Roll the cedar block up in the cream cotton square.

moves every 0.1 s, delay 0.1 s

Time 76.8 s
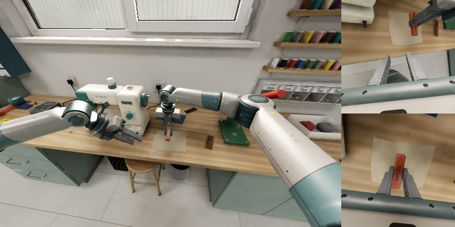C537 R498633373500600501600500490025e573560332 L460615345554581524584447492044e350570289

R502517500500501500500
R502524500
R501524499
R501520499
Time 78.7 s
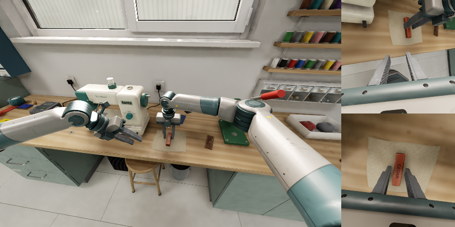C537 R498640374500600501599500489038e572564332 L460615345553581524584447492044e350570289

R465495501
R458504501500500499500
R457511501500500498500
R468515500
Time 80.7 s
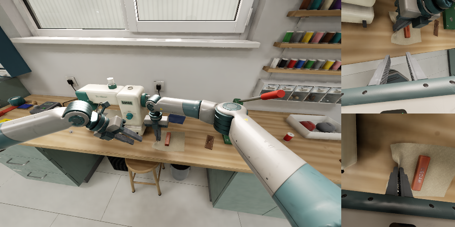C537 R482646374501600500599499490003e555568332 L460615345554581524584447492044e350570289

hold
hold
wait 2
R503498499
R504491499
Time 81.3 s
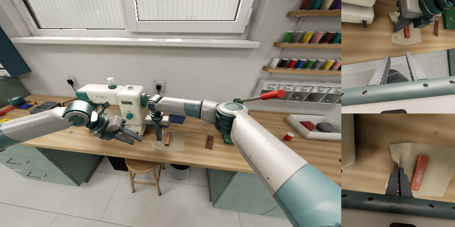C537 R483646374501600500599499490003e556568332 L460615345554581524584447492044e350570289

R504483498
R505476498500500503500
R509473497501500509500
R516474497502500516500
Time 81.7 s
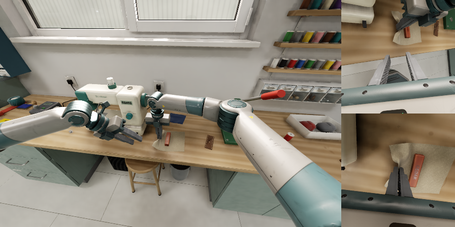C537 R484641374500600500599500490003e558565332 L460615345554581524584447492044e350570289

R523480496502500521500
R528488496502500523500
R528498496502500523500
R526504496502500522500
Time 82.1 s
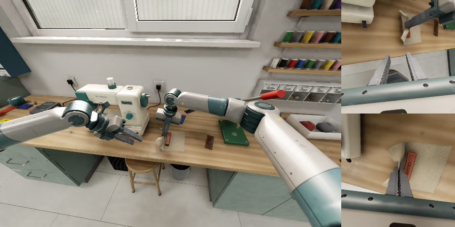C537 R491635373476597503597524490003e579566331 L460615345554581524584447491044e350570289

R522507496502500521500
R519508497502500521500
R515507497502500521500
R513505498502500519511
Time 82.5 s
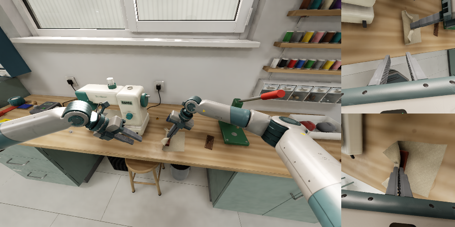C537 R499638372450586506586550491003e604580321 L460615345554581524584447492044e349570289

R508503498501500514500
R504501499501500507500
hold
R502499499 L501500500500500500505
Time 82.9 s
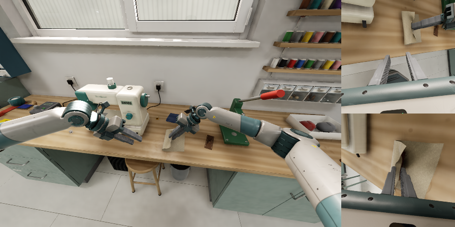C537 R501639372440580506579560492014e610586317 L460615345553581524584447492044e349570289

R509498498 L506503505500500498500
R517497498500500499510 L512507510500500496500
R520492498499500494500 L519513517500500494500
R517487499499500488516 L524516522500500492503
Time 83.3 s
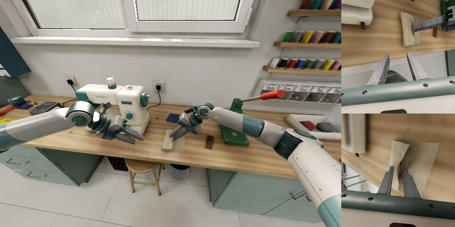C537 R504638372441580506580560492024e612585316 L462616347556579524583444492049e350571290

R505484503497500478500 L525518526500500491500e514517517
R493485507497500470512 L525519527500499490500
R481491511496500465500 L525518527500499491500
R476497513496500465500 L524518525500499491504
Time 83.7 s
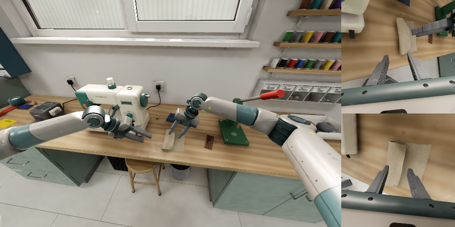C537 R504634374468595503594532490053e597570325 L471624357565572524576435492052e356578296

R478502511497500470500 L521514520500500493500
R484504508498500476500 L516510515500500494500
R492503504500500485500 L510505508
R497501501
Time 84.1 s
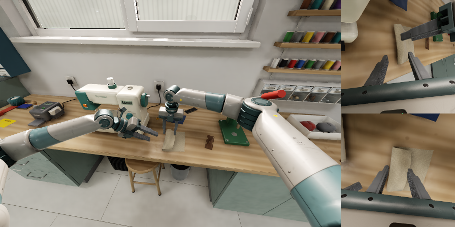C537 R498635377498600500599502490053e572562332 L477628364570567523570429492056e360584300

L503499500
R501500499500500500500
hold
R500499499
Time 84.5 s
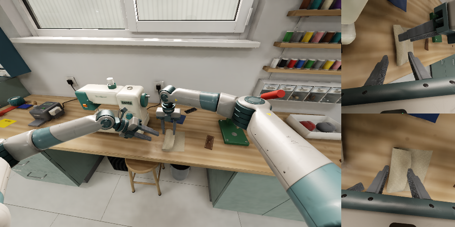C537 R498635377500600500599500490053e570561332 L478628364570567523570429492056e360584300

L500499499
hold
L501498498
L501498497
hold
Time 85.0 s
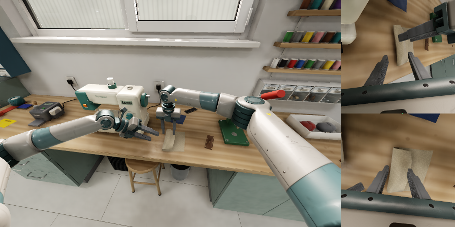C537 R498635377500600500599500490053e570562332 L478628364570567523570429492056e360584300

hold
hold
R500510498
R500521498
R500527498
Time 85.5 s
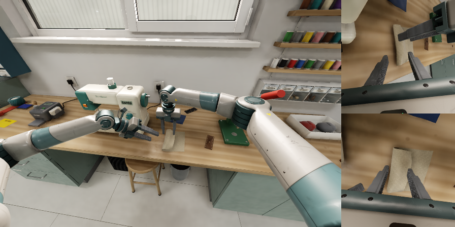C537 R498636377500600500599500490053e570562332 L478628364570567523570429492056e360584300

R501524499500500500494
R502514499
R504507499501500500473
hold
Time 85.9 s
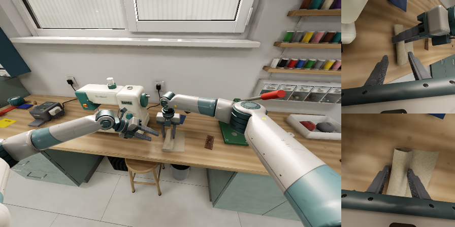C537 R498644377500600500599500490053e569567332 L478628363570567523570429492056e360584300

hold
hold
R501499499
hold
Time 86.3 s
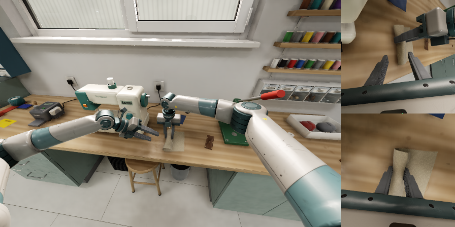C537 R498645377500600501599500490031e570567332 L478628364570567523570429492056e360584300

R502499499500500502500 L502499499
R506495498501500510500 L506499499
R511490498502500519500 L512500499499501500500
R517486497503500528500 L523502499497503501500
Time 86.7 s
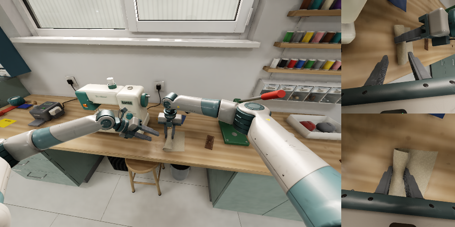C537 R499644377494600501599506490031e573567331 L479628364570567523570429492056e361584300

R519484497503500534500 L533504499495505501500
R519485497503500538500 L542505500494506501500
R518486497503500539500 L545506500494507501500
R514489497504500535500 L543504500494506501500
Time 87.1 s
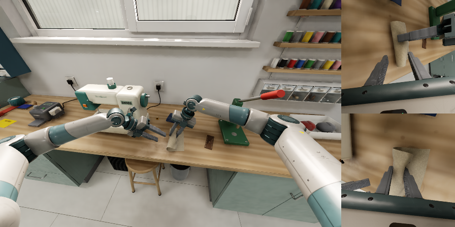C537 R505639376457590504590543491029e599576324 L489630364571569515570429493056e367587308

R511491498504500530500 L538504500495505501500
R506494499503500520500 L532509500496503500500
L526515501
L520517502e519509510
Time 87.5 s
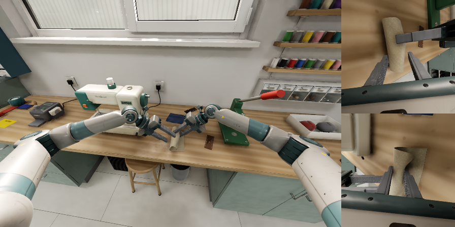C537 R508637376430571507571570493029e615590312 L502633364571570507570429493056e379590317

L516515502500500500488
L511508501
L507503500501500500467
L503500499
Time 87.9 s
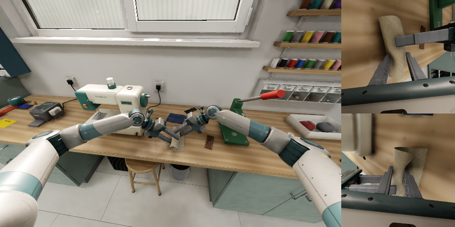C537 R508637376429570507570571493029e616591311 L508637365571570506570429493030e385593320

hold
hold
hold
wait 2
R499499499500500500514
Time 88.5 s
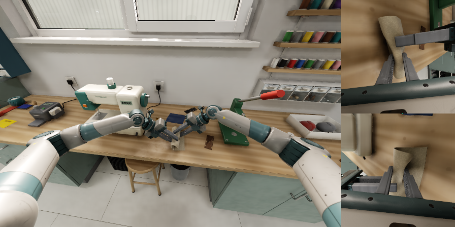C537 R508637376429571508570571493029e616591311 L508638365571570507570429493024e385593320

R499499499500500500513
hold
hold
R506494498
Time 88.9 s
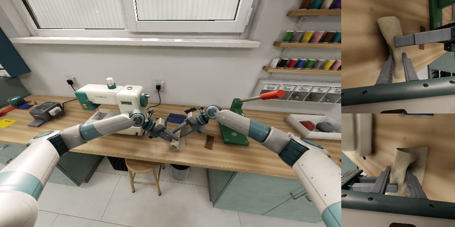C537 R508637376429571507570571493042e616591311 L508638365571570507570429492023e385593320

R517485497
R528479495501502500500 L501498499500500505500
R537480492504504499500 L503497499501500515500
R541485489506506499506 L505497498503500528500
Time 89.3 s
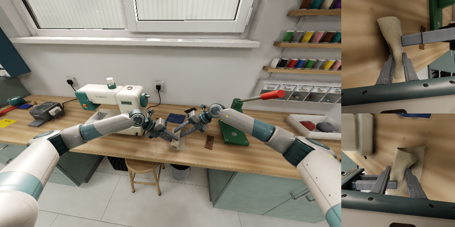C537 R513633376430571508570571493042e620589309 L508638365571570507571430493023e386593320

R546490488508508499500 L506497498505500541500
R544494488507507500500 L506498499506500550500
R540496489e530495473 L505498500507500555500e612443549
R529497493 L506499500506500549500e609451536
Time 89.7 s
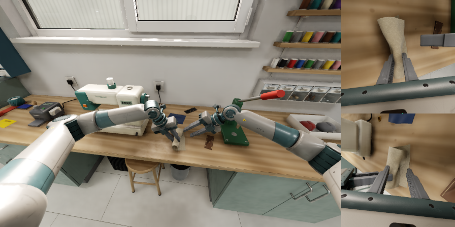C537 R527629372432570520570571493048e634586299 L510637365538592509593463490022e403581335

R516499496 L507502500505500537500e589471520
L509506499e556490508
L510510498501500504500
L505510498500500494500
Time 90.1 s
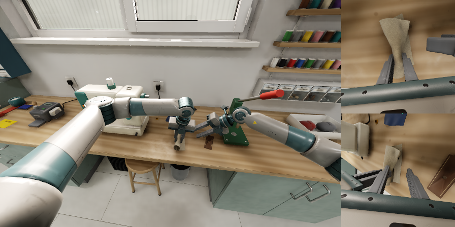C537 R534629371431570522570571493048e638585294 L512639365491599514599510489022e433569344

R498498499 L496507499499500489500
R496499499 L486502501499500490500
R492499500 L477501502
R488500501 L475501501
